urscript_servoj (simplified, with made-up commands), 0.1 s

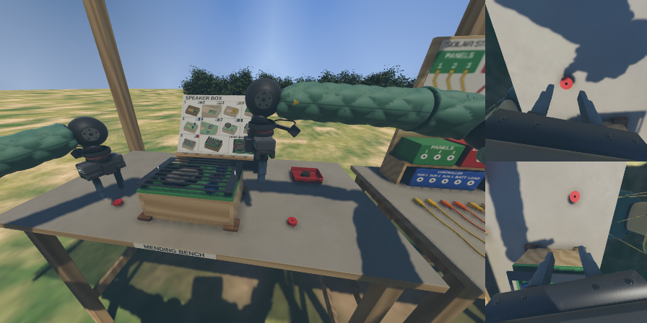R joints 111 34 -87 120 -68 93 -14, 571 -11 163, 1 1 -100, -98 -20 -1, 46. L joints 107 82 -94 120 98 -100 107, 593 496 65, 0 0 -100, 93 -37 0, 46. Torso joints 455. Camera 151 10 397, 90 6 -42, 7 -100 0
right: servoj([1.9454, 0.5877, -1.5178, 2.0989, -1.1831, 1.6252, -0.2419])
right: rq_move(149)
left: servoj([1.8752, 1.4288, -1.6426, 2.0964, 1.7164, -1.7390, 1.8688])
left: rq_move(148)
set_torso([0.455])

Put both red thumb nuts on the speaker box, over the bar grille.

right: servoj([1.9276, 0.6909, -1.5156, 2.1732, -1.1912, 1.6450, -0.3390])
left: servoj([1.8744, 1.4288, -1.6432, 2.0955, 1.7156, -1.7385, 1.8678])
